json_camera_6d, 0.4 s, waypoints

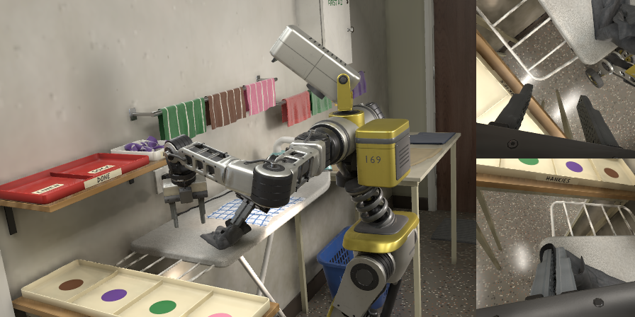R -5 185 1571, -56 76 -32, -81 -43 40, 4. L -129 164 1432, 8 90 43, 98 -14 11, 60. Base. Camera 1513, -10 -97 -24
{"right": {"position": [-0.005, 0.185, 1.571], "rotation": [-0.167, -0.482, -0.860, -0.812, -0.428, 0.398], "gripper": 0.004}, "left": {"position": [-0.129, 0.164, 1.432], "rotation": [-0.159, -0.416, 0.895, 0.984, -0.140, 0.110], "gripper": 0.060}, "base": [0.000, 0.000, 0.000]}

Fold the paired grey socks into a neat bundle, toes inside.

{"right": {"position": [-0.015, 0.172, 1.586], "rotation": [-0.375, -0.583, -0.721, -0.716, -0.312, 0.625], "gripper": 0.000}, "left": {"position": [-0.129, 0.164, 1.432], "rotation": [-0.159, -0.416, 0.896, 0.984, -0.140, 0.110], "gripper": 0.060}, "base": [0.000, 0.000, 0.000]}
